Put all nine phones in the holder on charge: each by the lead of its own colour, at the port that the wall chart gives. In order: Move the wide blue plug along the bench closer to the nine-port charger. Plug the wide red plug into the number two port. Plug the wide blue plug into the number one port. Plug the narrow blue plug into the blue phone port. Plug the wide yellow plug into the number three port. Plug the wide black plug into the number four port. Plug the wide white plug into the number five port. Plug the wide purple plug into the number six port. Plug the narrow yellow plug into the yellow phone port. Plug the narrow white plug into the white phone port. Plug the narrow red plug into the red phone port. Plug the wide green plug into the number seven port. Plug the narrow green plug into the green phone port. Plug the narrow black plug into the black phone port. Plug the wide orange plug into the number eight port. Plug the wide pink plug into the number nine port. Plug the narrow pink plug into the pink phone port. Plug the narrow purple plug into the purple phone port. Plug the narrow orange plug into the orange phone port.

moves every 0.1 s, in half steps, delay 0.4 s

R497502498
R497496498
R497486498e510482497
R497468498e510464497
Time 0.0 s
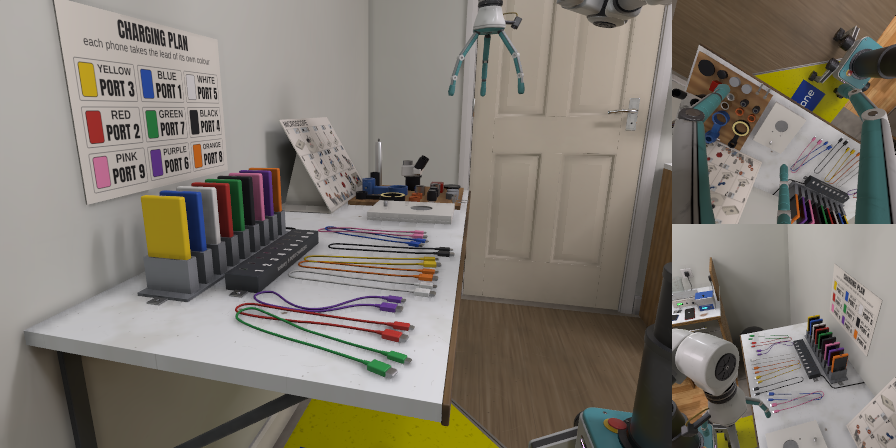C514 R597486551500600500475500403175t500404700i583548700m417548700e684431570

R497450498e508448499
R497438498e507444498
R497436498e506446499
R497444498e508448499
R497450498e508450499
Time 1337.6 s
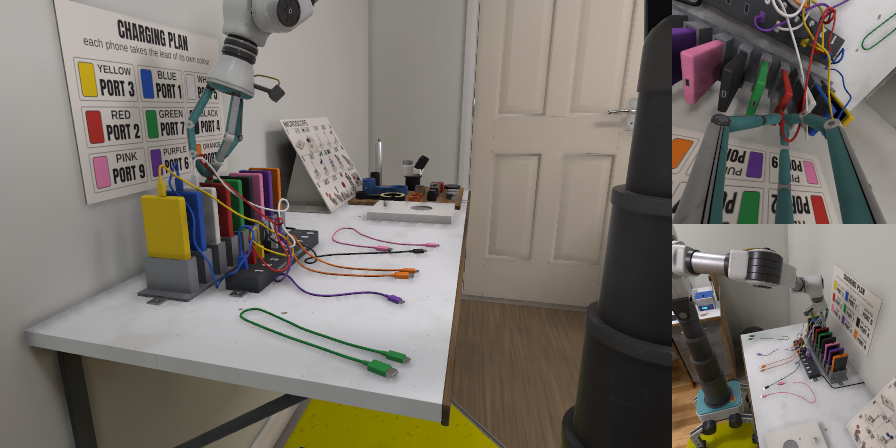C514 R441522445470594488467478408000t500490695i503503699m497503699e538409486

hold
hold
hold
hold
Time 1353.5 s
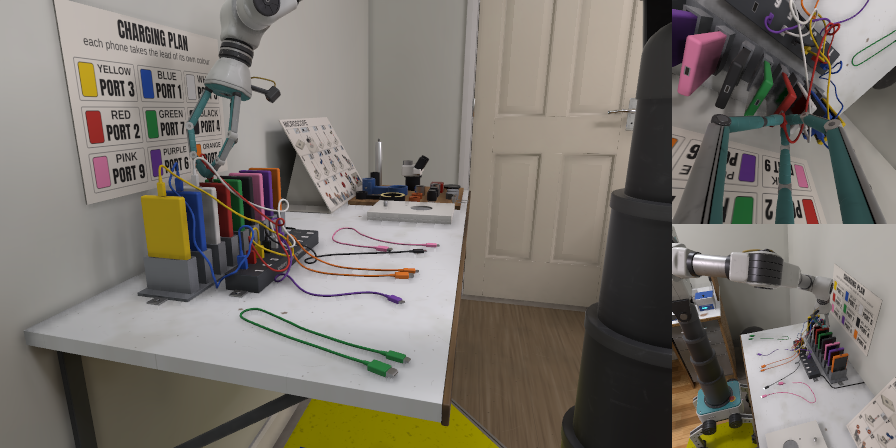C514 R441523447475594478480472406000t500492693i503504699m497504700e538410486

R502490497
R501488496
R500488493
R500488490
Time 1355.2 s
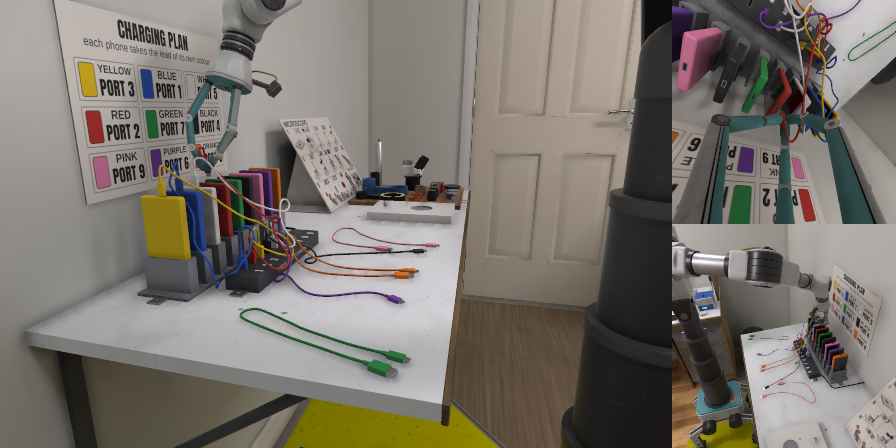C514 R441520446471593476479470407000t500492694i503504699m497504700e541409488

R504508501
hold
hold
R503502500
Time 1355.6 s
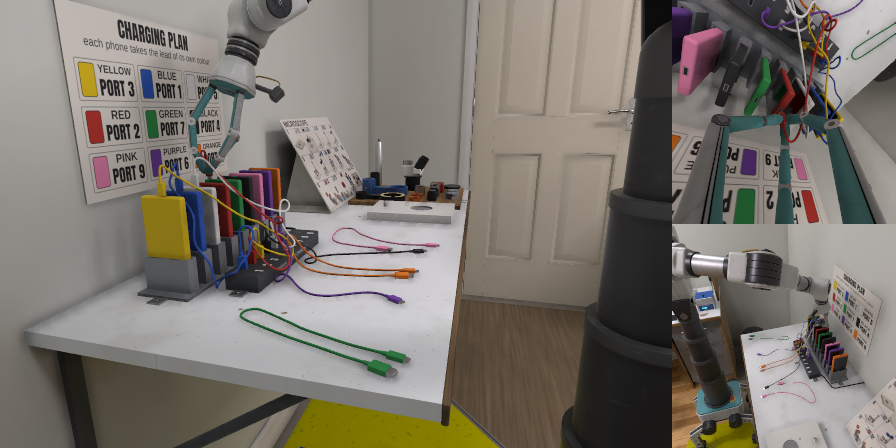C514 R441522446470592476479470407000t500492694i503504699m497504700e541409489

hold
hold
R503502502
R503504502
R503506502
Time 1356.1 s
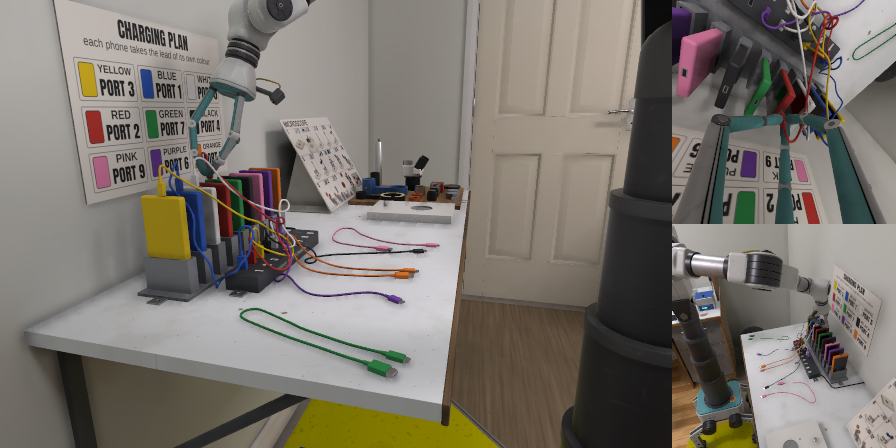C514 R441522446470592476479470407000t500492694i503504699m497504700e541410489

R504508501
R504508501
R504510501
hold
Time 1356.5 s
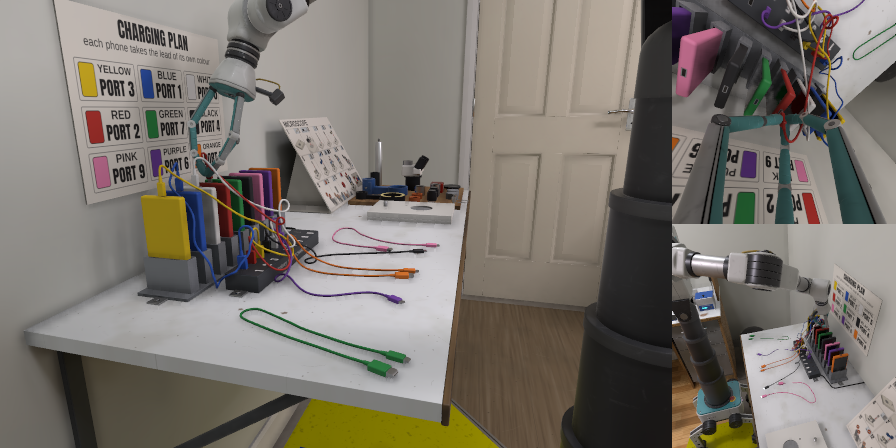C514 R441523446470592476479470407000t500492694i503504699m497504700e541410489

hold
hold
hold
R505504504
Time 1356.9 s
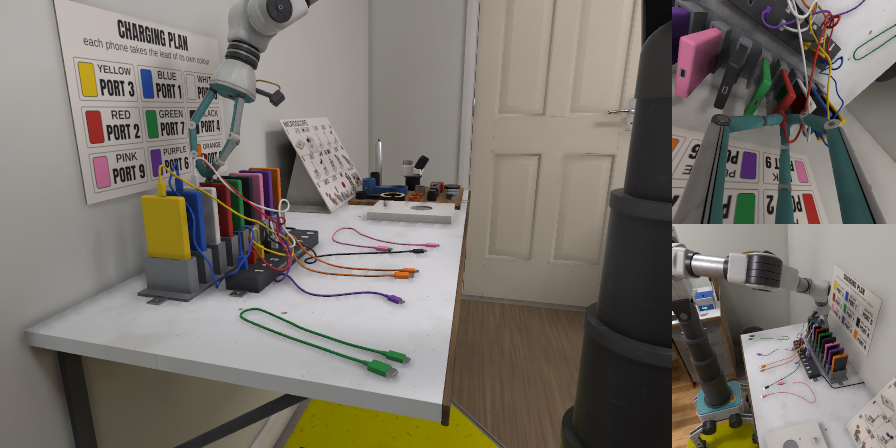C514 R441523446470592476479469407000t500492694i503504699m497504700e541411489

R505502504
R505504504
R505508504
hold
hold
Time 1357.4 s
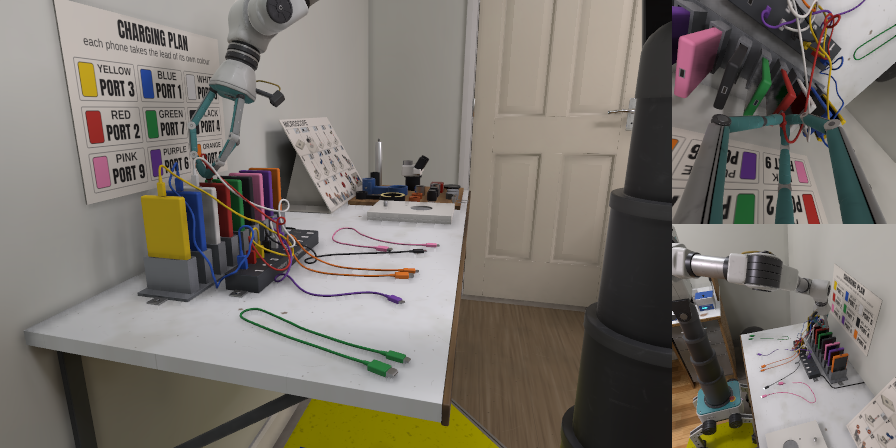C514 R441523446470592476479470407000t500492694i503504699m497504700e541411489

hold
hold
hold
hold
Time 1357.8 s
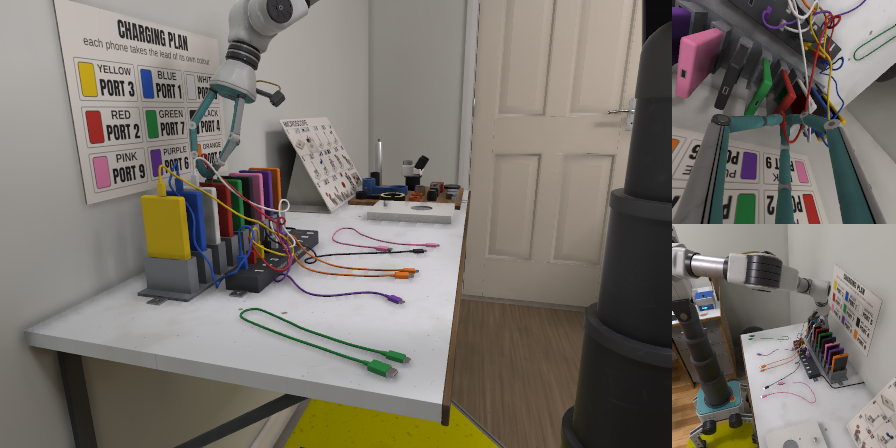C514 R441523446470592476479469407000t500492694i503504699m497504700e541411489

hold
R503508502500496497500
R502510504499492494500e479512482
R500512503498488493500e480512480
R502514504496490495500
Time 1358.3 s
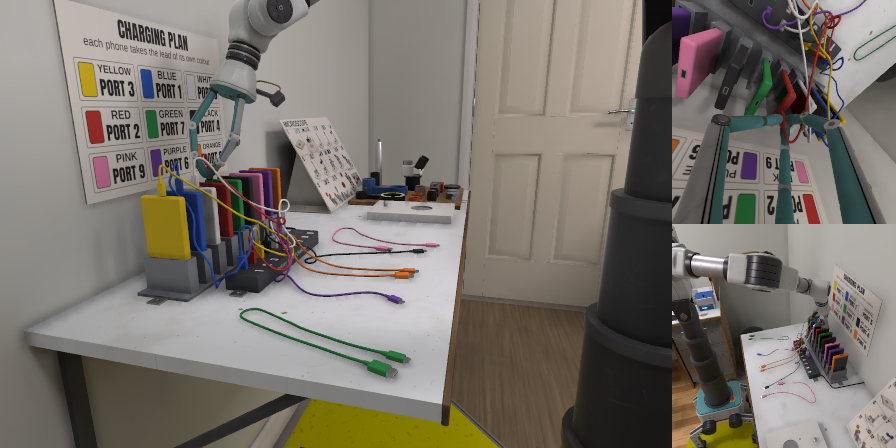C514 R441523446470592476480469407000t500492694i503504699m497504700e541411489

R505514504497498500500
R509514504498508506500
R512514501503516510500
R511512498507518510500e511498508
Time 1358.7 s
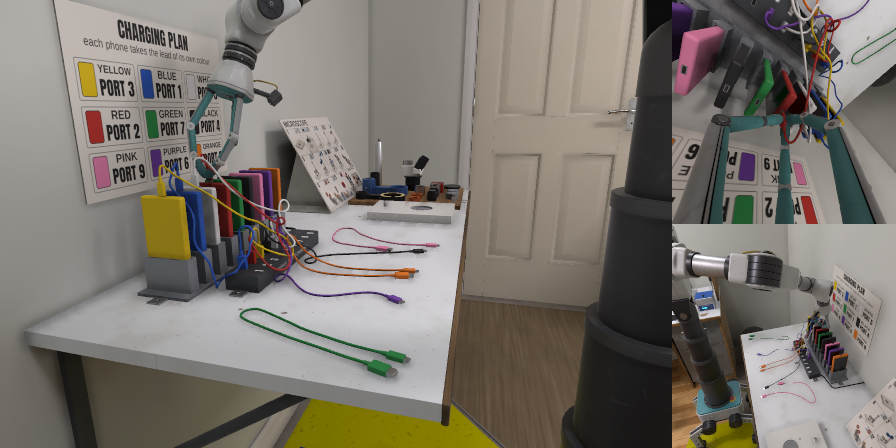C514 R441523446473593474484469406000t500492694i503504699m497504700e539411487

R508512496508516506500e500506500
R505512496506512499500e496514495
R503512502502504494500e488514489
R502510504498494493500
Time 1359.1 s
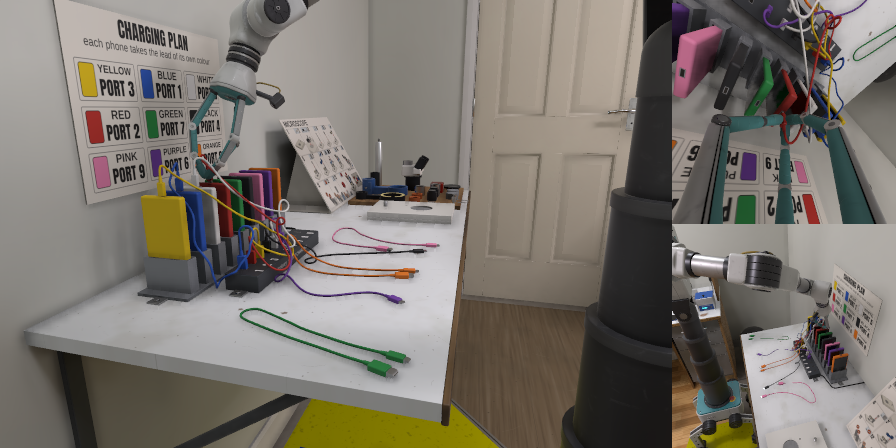C514 R441524447468592476479469407000t500492693i503504699m497504700e541410489

R504512505496490495500
R505510504495490496500
hold
hold
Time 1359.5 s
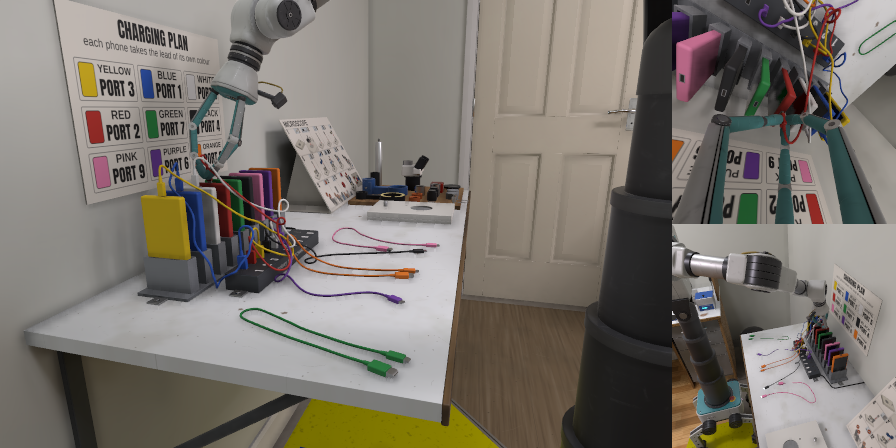C514 R441524446468592479476471407000t500493693i503504699m497504700e541411489

R506512502500500500500
hold
hold
hold
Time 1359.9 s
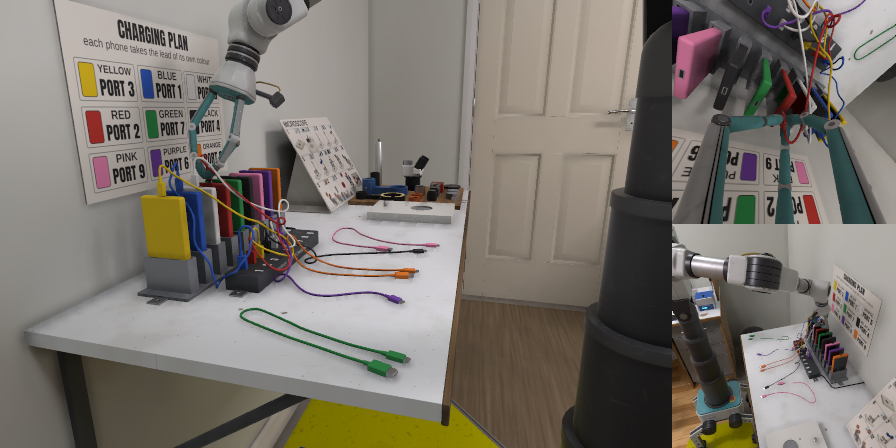C514 R441524446470592476480469407000t500492693i503504699m497504700e541412489

R505512506500496497500
R505514506499494494500
R505516506498492493500
R504518505496494495500
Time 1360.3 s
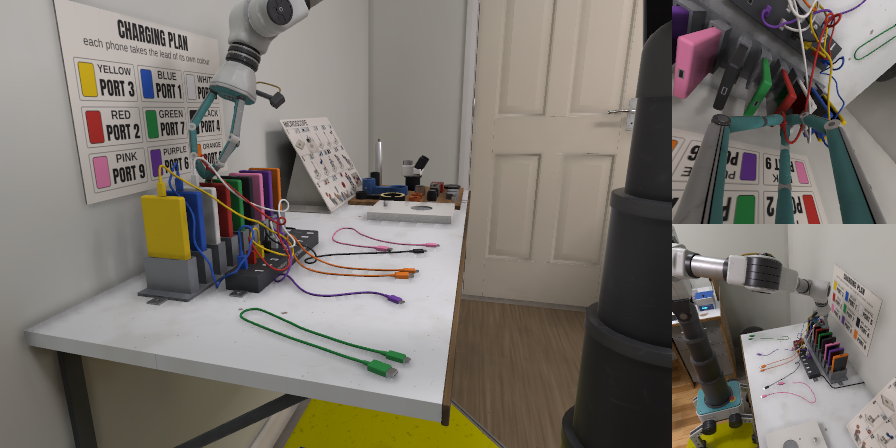C514 R441524446469592476480469407000t500492693i503504699m497504700e541412489

R506518505497498500500
R509518504499506504500
R512518501504512508500
R511516498507514508500
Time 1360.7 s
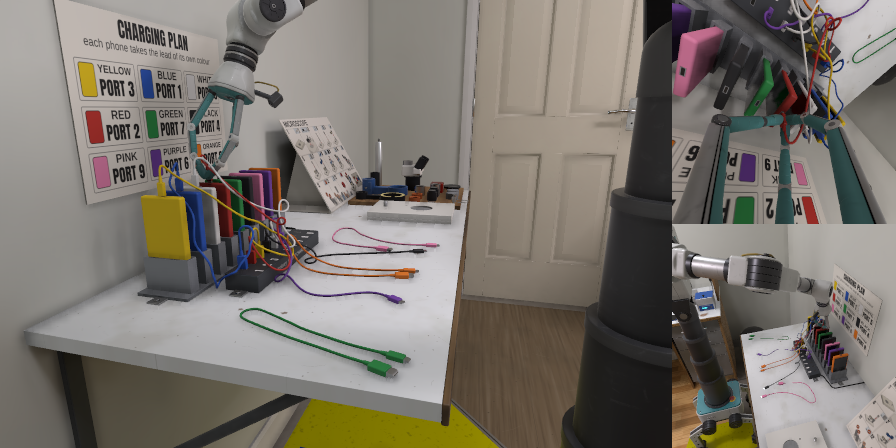C514 R441524447472592474482468407000t500493693i502505699m497504700e540413488

R510516497508512503500e489494492
R507516500505510496500e485496486
R506516502502502494500e480498483
R505516504498496493500e484508485
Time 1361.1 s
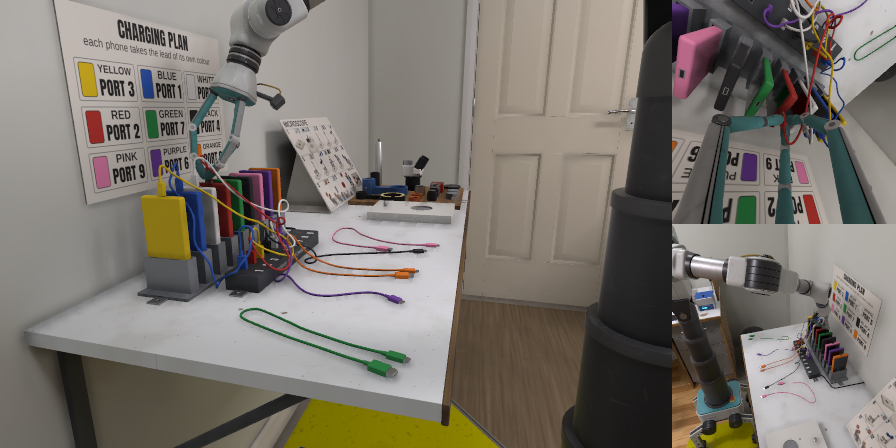C514 R441524447467592476479469407000t500493693i502505699m496504700e542412489

R506516505496492495500
R506516505497494498500
R506516505498496499500
hold
